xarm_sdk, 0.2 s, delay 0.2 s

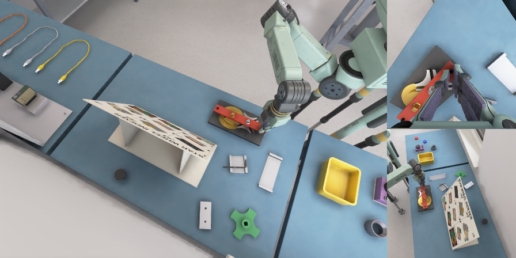R 528 177 60, 0 0 -100, -29 96 0, 8. Base. Camera 823 507 776, -1 -40 -92, -100 -2 2
arm.set_servo_cartesian([527.7, 176.7, 60.5, 179.9, -0.2, -163.4])
arm.set_gripper_position(57)
base.move(0.0, 0.0, 0.0)

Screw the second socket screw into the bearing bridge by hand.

arm.set_servo_cartesian([528.8, 174.0, 59.5, 180.0, -0.1, -181.9])
arm.set_gripper_position(45)
